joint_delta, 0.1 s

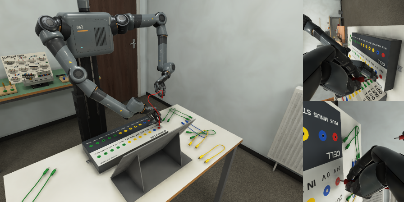R joints 38 -3 -72 34 -57 21 29, 493 217 96, 58 32 -75, -49 87 0, 5, tips 17 34 124, 24 53 125, 6 56 125, -13 42 58. L joints 51 96 -119 109 27 40 -45, 394 334 224, 69 -26 -67, 35 94 0, 5, tips 17 -35 124, 24 -57 125, 6 -55 126, -14 -42 57. Torso joints 903. Base. Camera 1216 -447 763, -68 57 -46, 63 77 2

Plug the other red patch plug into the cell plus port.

R500499502497502502496495t501508497i500497499m500495498r500500500 L500500500500500500500495t501489496i500505498m500506498r500501501 B500500500
